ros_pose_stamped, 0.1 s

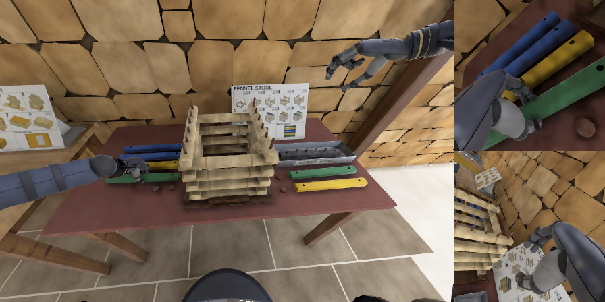R 589 -338 400, 22 40 -89, 42 78 45, 43, tips 15 18 124, 24 76 125, 7 76 125, -10 40 66, -21 39 59. L 531 360 18, 0 0 -100, -100 -6 0, 28, tips 15 -24 125, 24 -67 126, 7 -68 125, -10 -40 61, -21 -40 55. Base. Head -1 45. Camera 132 -1 569, 71 -1 -71, -2 -100 0
right_pose: {position: {x: 0.5895, y: -0.3385, z: 0.4000}, orientation: {x: 0.238, y: 0.943, z: 0.226, w: 0.057}}
right_gripper: {position: 0.0434}
right_thumb: {thumb_x: 0.0151, thumb_y: 0.0176, thumb_z: 0.1243}
right_index: {index_x: 0.0241, index_y: 0.0764, index_z: 0.1254}
right_middle: {middle_x: 0.0068, middle_y: 0.0757, middle_z: 0.1253}
right_ring: {ring_x: -0.0098, ring_y: 0.0403, ring_z: 0.0656}
right_little: {little_x: -0.0212, little_y: 0.0386, little_z: 0.0593}
left_pose: {position: {x: 0.5306, y: 0.3597, z: 0.0183}, orientation: {x: 0.726, y: -0.687, z: 0.002, w: 0.001}}
left_gripper: {position: 0.0284}
left_thumb: {thumb_x: 0.0146, thumb_y: -0.0239, thumb_z: 0.1245}
left_index: {index_x: 0.0237, index_y: -0.0670, index_z: 0.1260}
left_middle: {middle_x: 0.0066, middle_y: -0.0676, middle_z: 0.1254}
left_ring: {ring_x: -0.0099, ring_y: -0.0400, ring_z: 0.0610}
left_little: {little_x: -0.0208, little_y: -0.0398, little_z: 0.0547}
base: {forward: 0.0000, left: 0.0000, turn_left: 0.000}
head: {pan: -0.016, tilt: 0.786}

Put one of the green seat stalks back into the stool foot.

right_pose: {position: {x: 0.5892, y: -0.3387, z: 0.4002}, orientation: {x: 0.238, y: 0.943, z: 0.226, w: 0.057}}
right_gripper: {position: 0.0435}
right_thumb: {thumb_x: 0.0153, thumb_y: 0.0180, thumb_z: 0.1243}
right_index: {index_x: 0.0241, index_y: 0.0765, index_z: 0.1253}
right_middle: {middle_x: 0.0068, middle_y: 0.0753, middle_z: 0.1252}
right_ring: {ring_x: -0.0099, ring_y: 0.0402, ring_z: 0.0655}
right_little: {little_x: -0.0208, little_y: 0.0387, little_z: 0.0588}
left_pose: {position: {x: 0.5317, y: 0.3592, z: 0.0379}, orientation: {x: 0.726, y: -0.688, z: 0.002, w: 0.000}}
left_gripper: {position: 0.0140}
left_thumb: {thumb_x: 0.0170, thumb_y: -0.0483, thumb_z: 0.1174}
left_index: {index_x: 0.0219, index_y: -0.0533, index_z: 0.1222}
left_middle: {middle_x: 0.0061, middle_y: -0.0567, middle_z: 0.1214}
left_ring: {ring_x: -0.0100, ring_y: -0.0401, ring_z: 0.0593}
left_little: {little_x: -0.0209, little_y: -0.0398, little_z: 0.0536}
base: {forward: -0.0001, left: 0.0000, turn_left: 0.000}
